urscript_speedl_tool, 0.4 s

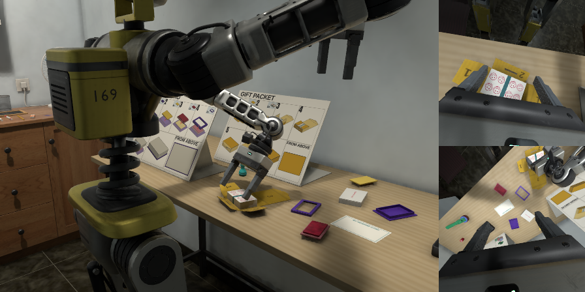R 268 71 894, -5 100 3, -31 -5 95, 94. L 42 412 1017, -55 78 -32, -57 -7 82, 97. Base. Camera 461, 0 27 96, 100 1 0

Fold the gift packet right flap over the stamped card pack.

speedl(in_tool([0.051, 0.013, 0.125, -0.08, 0.06, 0.53]), a=5) # right
rq_move(56) # right
speedl(in_tool([-0.005, 0.007, -0.017, 0.26, -0.30, -0.39]), a=5) # left
rq_move(48) # left
set_base([0.000, 0.000, 0.000])
